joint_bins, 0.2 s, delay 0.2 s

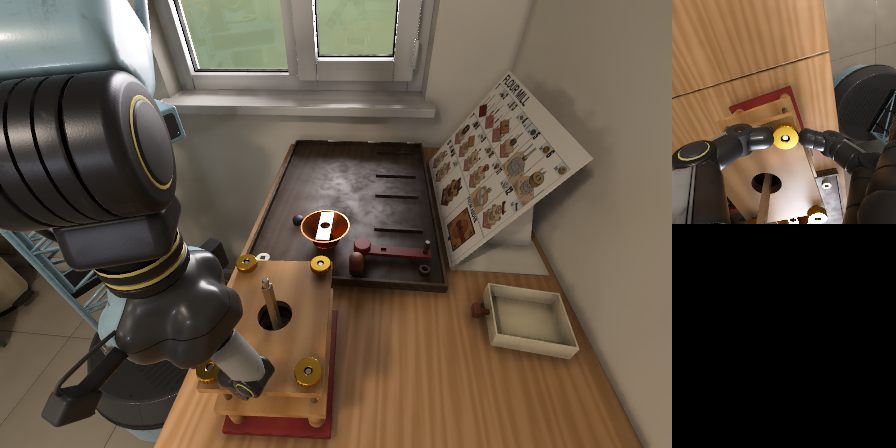R joints -27 43 -49 106 42 51 127, 695 -95 999, 1 0 -100, -98 -19 -1, 26, tips 0 -23 157, 30 125 157, 0 26 161, -30 119 162. Torso joints 555. Camera 912 -141 1364, -46 60 -66, 81 59 -3

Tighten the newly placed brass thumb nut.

128 128 128 128 128 128 128 18 128 133 124 128 124 132 128 117 122 128 126 130 128
